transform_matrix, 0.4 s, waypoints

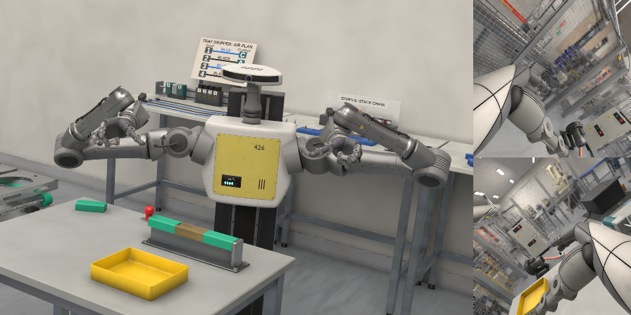R 485 -338 260, 82 53 -23, 55 -84 4, 104, tips 9 -10 133, 26 112 135, 7 113 135, -11 43 71. L 539 264 290, 86 -49 -14, -50 -87 -1, 74, tips 9 10 133, 16 -112 134, 7 -47 80, -11 -44 71. Camera 2312 161 693, -97 -9 -24, -11 99 8
right matrix: 0.174 0.548 0.818 0.485 0.163 -0.835 0.525 -0.338 0.971 0.042 -0.235 0.260; gripper: 0.104; thumb: 0.009 -0.010 0.133; index: 0.026 0.112 0.135; middle: 0.007 0.113 0.135; ring: -0.011 0.043 0.071
left matrix: 0.112 -0.499 0.859 0.539 -0.080 -0.866 -0.493 0.264 0.991 -0.013 -0.137 0.290; gripper: 0.074; thumb: 0.009 0.010 0.133; index: 0.016 -0.112 0.134; middle: 0.007 -0.047 0.080; ring: -0.011 -0.044 0.071

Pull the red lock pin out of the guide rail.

right matrix: 0.286 0.774 0.566 0.504 0.518 -0.621 0.588 -0.272 0.806 0.125 -0.579 0.208
left matrix: 0.110 -0.500 0.859 0.538 -0.079 -0.866 -0.494 0.264 0.991 -0.013 -0.135 0.290; index: 0.017 -0.113 0.135
